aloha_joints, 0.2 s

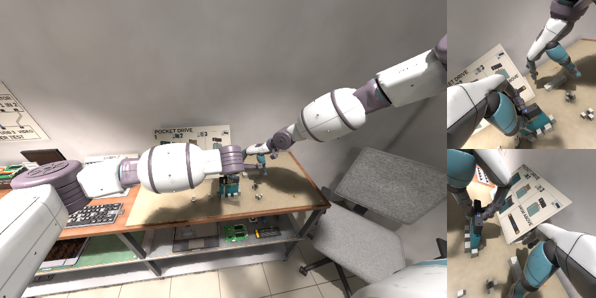R joints -42 133 16 106 113 -5 -7, 661 -322 115, 0 0 -100, 80 60 0, 119, tips 21 -14 152, 30 130 154, 6 130 154. L joints 88 16 -91 111 36 -88 87, 593 -170 147, 3 0 -100, -99 14 -3, 9, tips 21 -42 153, 31 -71 155, 7 -72 154. Torso joints 542. Camera 146 -23 675, 77 -21 -61, -26 -97 0
[1.532, 0.283, -1.589, 1.940, 0.628, -1.544, 1.523, 0.08, 0.021, -0.042, 0.153, 0.031, -0.071, 0.155, 0.007, -0.072, 0.154, -0.727, 2.319, 0.283, 1.856, 1.968, -0.084, -0.115, 1.00, 0.021, -0.014, 0.152, 0.030, 0.130, 0.154, 0.006, 0.130, 0.154, 0.542]

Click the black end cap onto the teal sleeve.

[1.527, 0.285, -1.586, 1.941, 0.625, -1.543, 1.532, 0.00, 0.028, -0.080, 0.135, 0.029, -0.045, 0.142, 0.007, -0.060, 0.148, -0.728, 2.320, 0.283, 1.855, 1.968, -0.084, -0.115, 1.00, 0.021, -0.013, 0.152, 0.030, 0.130, 0.154, 0.006, 0.130, 0.155, 0.542]
